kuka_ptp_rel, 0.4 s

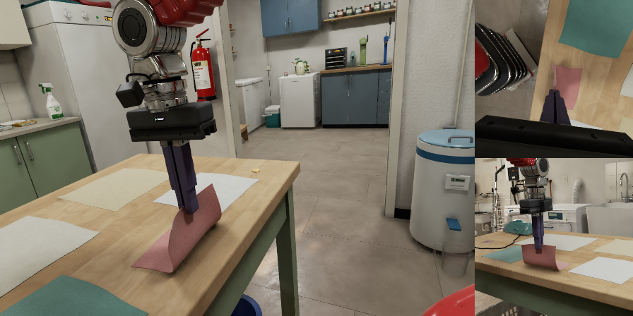R joints -48 23 95 0 64 -90, 392 412 946, -2 -2 -100, 67 75 -3, 2. Camera -51 454 1163, 91 -28 -32, -33 -94 -11

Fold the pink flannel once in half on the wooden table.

PTP_REL {A1 -0.04, A2 8.48, A3 -11.85, A4 -0.12, A5 12.24, A6 0.05}
GRIP(0.0)
